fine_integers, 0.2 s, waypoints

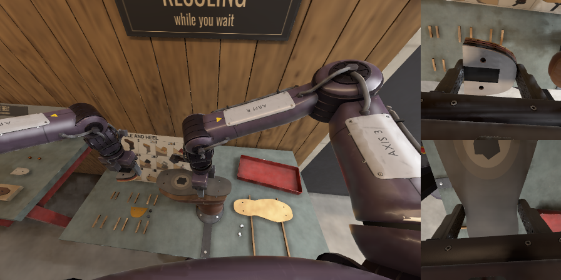R 381 7 287, 0 -1 -100, 98 -18 0, 77. L 460 311 277, 0 0 -100, -18 -98 0, 71. Base. Camera 136 -2 800, 67 -5 -74, -7 -100 0
38104,694,28719,24088,20063,-81,7736,46015,31130,27724,31283,-2879,-18,7067,0,0,0

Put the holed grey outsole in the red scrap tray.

38851,-2942,28859,24034,20262,11,6779,46011,31068,27799,31280,-2847,74,6090,34,-56,5
